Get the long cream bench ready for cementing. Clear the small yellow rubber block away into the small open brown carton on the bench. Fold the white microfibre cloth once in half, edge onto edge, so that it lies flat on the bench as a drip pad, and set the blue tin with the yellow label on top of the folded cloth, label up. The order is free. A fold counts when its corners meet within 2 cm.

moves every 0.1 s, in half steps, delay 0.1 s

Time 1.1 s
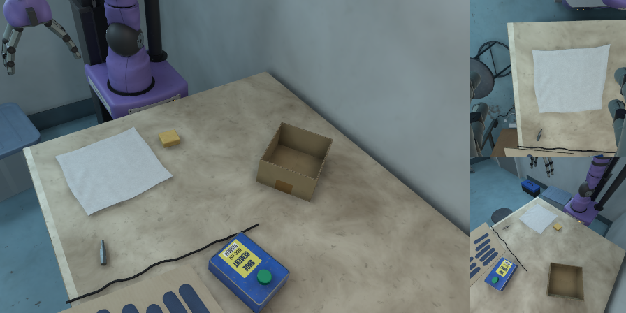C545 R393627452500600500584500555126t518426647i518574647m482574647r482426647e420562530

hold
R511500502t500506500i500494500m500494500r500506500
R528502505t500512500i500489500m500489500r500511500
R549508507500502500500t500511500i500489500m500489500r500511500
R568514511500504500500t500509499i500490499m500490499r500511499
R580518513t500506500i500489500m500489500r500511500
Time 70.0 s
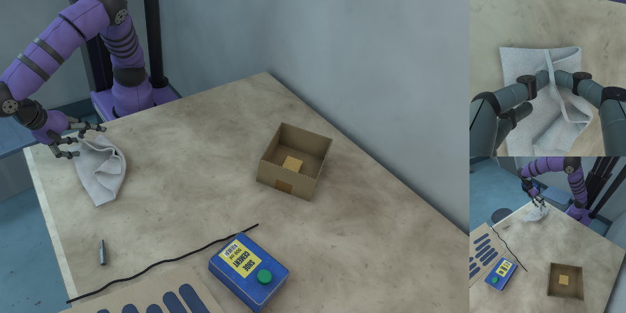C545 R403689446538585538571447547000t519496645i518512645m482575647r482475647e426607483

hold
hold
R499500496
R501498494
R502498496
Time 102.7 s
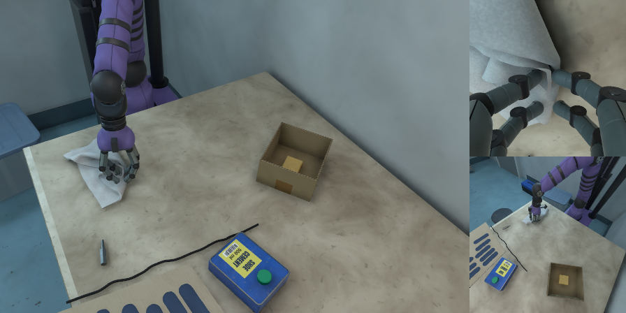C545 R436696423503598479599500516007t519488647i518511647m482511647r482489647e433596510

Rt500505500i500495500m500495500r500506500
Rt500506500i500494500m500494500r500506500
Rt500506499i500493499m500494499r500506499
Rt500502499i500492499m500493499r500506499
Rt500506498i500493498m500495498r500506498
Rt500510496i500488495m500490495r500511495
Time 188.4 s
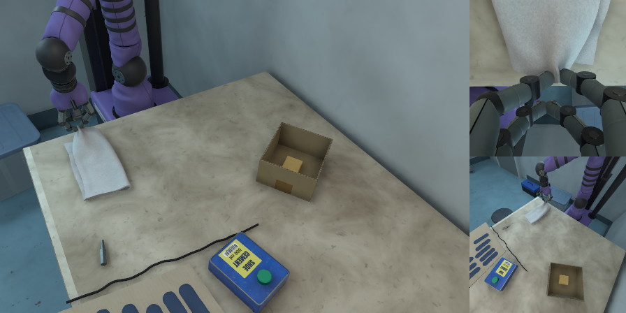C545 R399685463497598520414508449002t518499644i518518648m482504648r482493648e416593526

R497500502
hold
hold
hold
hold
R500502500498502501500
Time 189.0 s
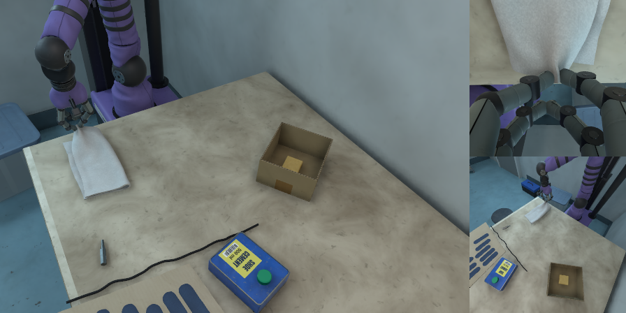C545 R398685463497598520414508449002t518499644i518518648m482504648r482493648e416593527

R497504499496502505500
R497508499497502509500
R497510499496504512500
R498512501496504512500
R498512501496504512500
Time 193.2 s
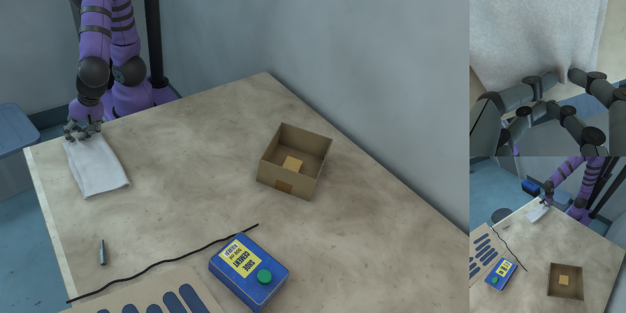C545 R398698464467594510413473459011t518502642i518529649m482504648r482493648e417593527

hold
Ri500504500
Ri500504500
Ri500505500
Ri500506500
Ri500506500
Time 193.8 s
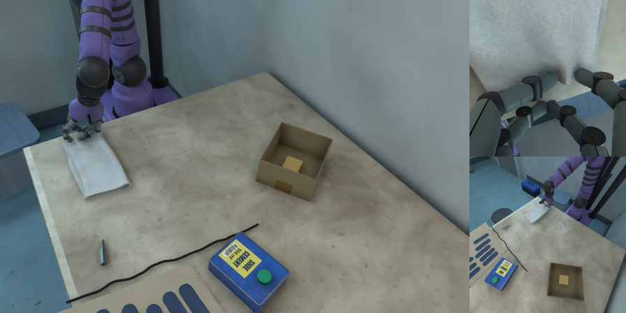C545 R398698464467594510413473459017t518502642i518535649m482504648r482493648e417593527

Ri500506500
Ri500506500
Ri500505500
Ri500505500
Ri500504499
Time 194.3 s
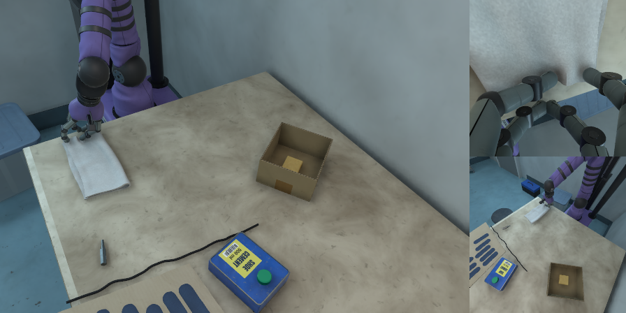C545 R398698464467594510413473459026t518502642i518544649m482504648r482493648e417593527

Ri500504499
Ri500504499
Ri500504499
Ri500505499
Ri500505499
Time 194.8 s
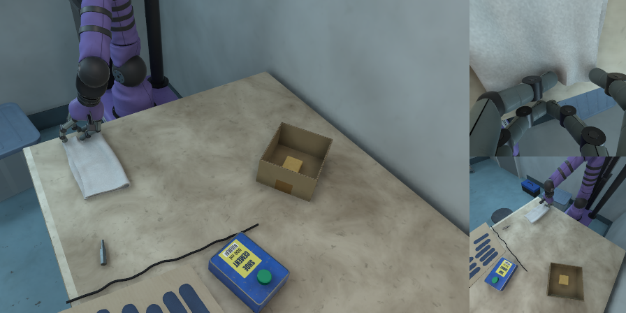C545 R398698464467594510413473459031t518502642i518549647m482504648r482493648e417593527

Ri500504499
Ri500494500
Ri500494500
hold
Ri500494500
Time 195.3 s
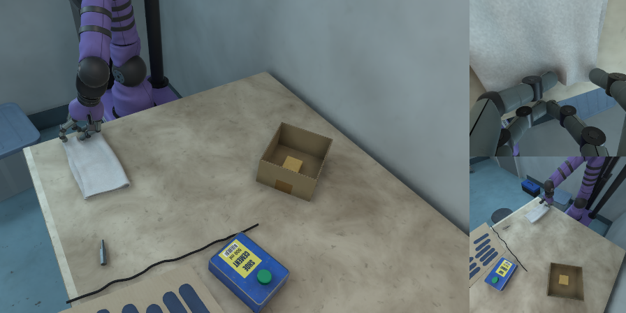C545 R398698464467594510413473459030t518502642i518548647m482504648r482493648e417593527

Ri500494500
Ri500494500
Ri500495500
hold
hold
hold
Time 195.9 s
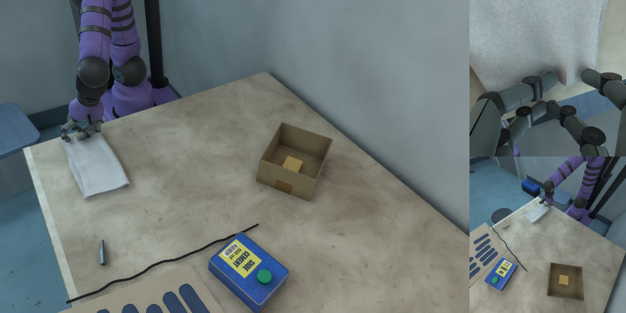C545 R398698464467594510413473459021t518502642i518540647m482504648r482493648e417593527

R499502498503500493500
R499504498507500485500
R497502499509500484500
R497502499507500485500
R497502499505500489500
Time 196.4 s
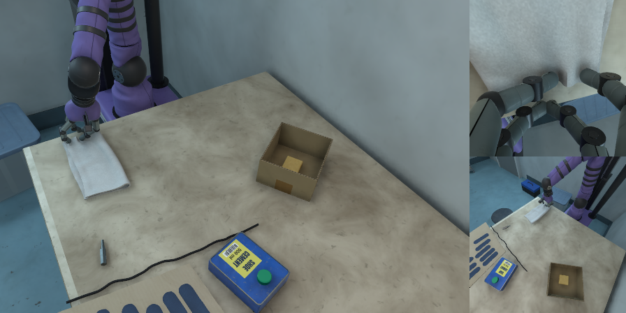C545 R398698464477596515411485458021t518503642i518540647m482504648r482493648e420593524

hold
hold
Ri500506500
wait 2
Ri500506500
Ri500506500
hold
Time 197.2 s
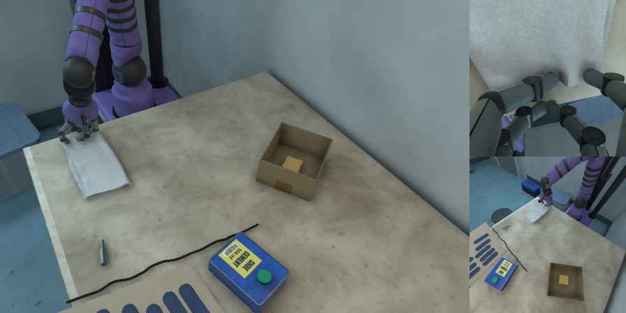C545 R397698464479596516410487458024t518503641i518543646m482504648r482493648e421593524

Ri500505500
Ri500505500
hold
hold
Ri500503500
Ri500505500
hold
hold
Ri500504500
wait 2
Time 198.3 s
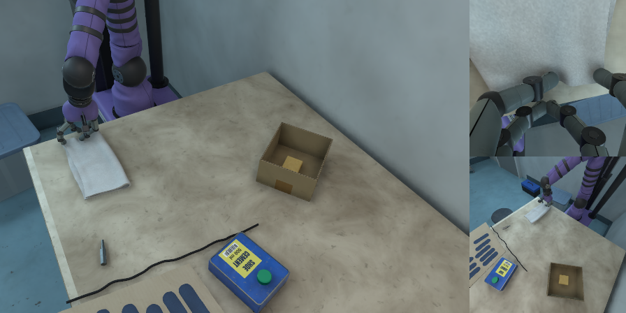C545 R397698464479597516410487458035t518503641i518555647m482504648r482493648e421593524

Ri500502500
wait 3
R499498503
R499492503
R498486501
R500480500
R503474501
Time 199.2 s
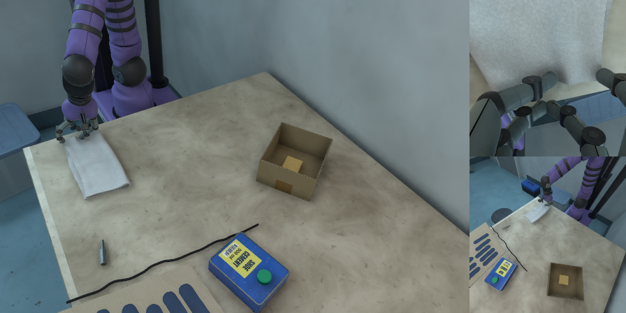C545 R397696464479596516410487458038t518502642i518555647m482504648r482493648e418593526

R507472500
R498508501
hold
hold
hold
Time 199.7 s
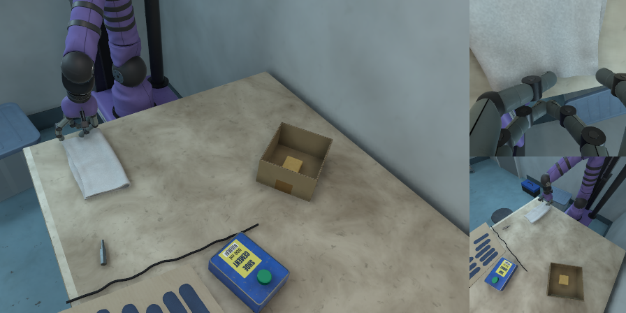C545 R397695464479596516410487458038t518501643i518555647m482504648r482493648e417593526

hold
R502492499
R504486499
R506478498
R509472499
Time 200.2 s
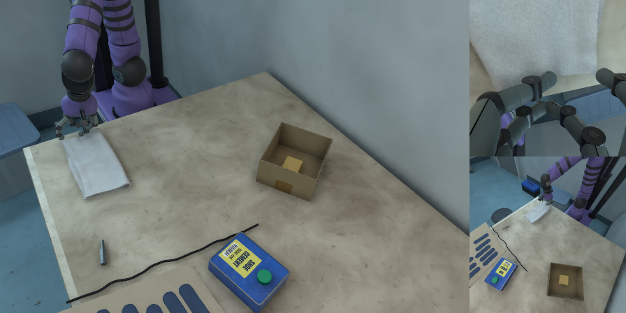C545 R398692464479596516410487458038t518501643i518555647m482504648r482493648e415593528

R510470498
R510470498
R507474500
R504480502
R503488501
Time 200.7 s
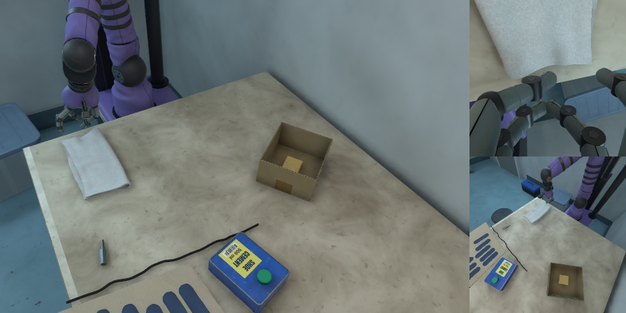C545 R400685464479596516410487458038t518501643i518555647m482504648r482493648e411593531

hold
hold
R500500500
R500492500e497492499
R500478500e497478499
R500464500e498464501
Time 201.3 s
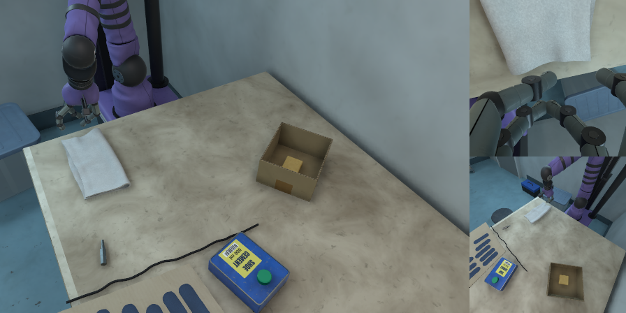C545 R401682464479596516410487458038t518501643i518555647m482504648r482493648e410591532

R500454500e497460502
R500448500e496460505
R500454500e498460504
R500460500e500460500
R500460500e500460500
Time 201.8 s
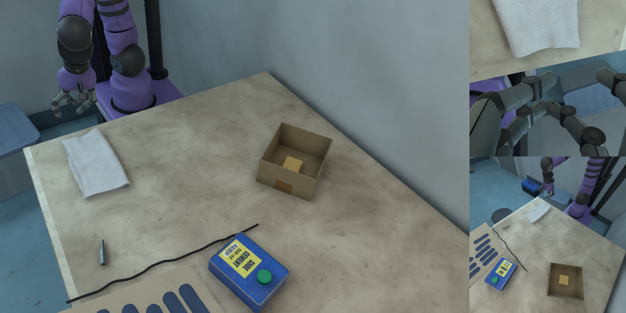C545 R401670464479596516410487458038t518501643i518555647m482504648r482493648e409580532

R500460500e500460500
R500462500e502460499
R500462500e502460499
R500464500e502460499
R500472500e507460495
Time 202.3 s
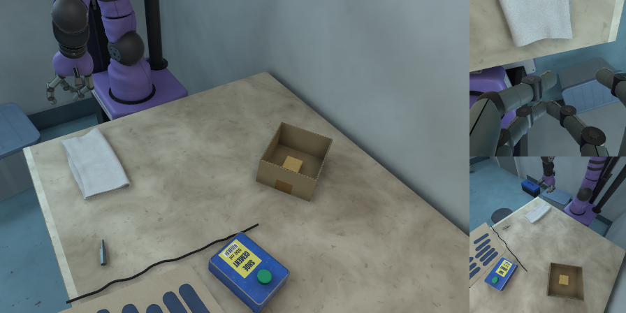C545 R401659464479596516410487458038t518501643i518555647m482504648r482493648e410568532

Re505476497
hold
hold
hold
hold
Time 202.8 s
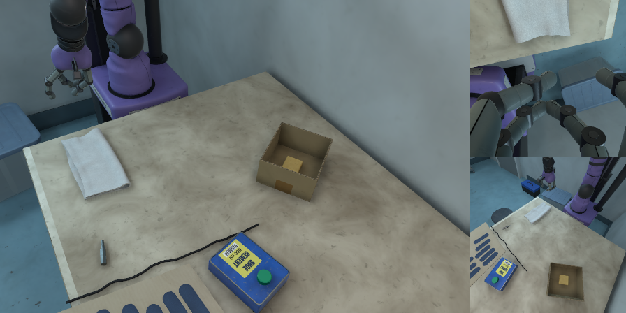C545 R401656464479596516410487458038t518501643i518555647m482504648r482493648e410565531

hold
Rt500491504i500503500m500493497r500507497
Rt500474509i500509501m500520505r500481505
Rt500448509i500513501m500544505r500457505
Rt500442503i500512501m500556502r500447502
Rt500455497i500510500m500554495r500451496
Rt500474494i500506499r500468493
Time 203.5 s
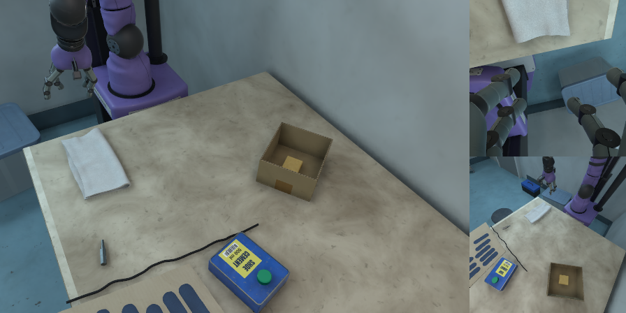C545 R401656464479596516410487458098t518454653i518568648m482539654r482458654e410565531

Rt500486495m500519494
hold
hold
hold
R513500486496498498500t500501500
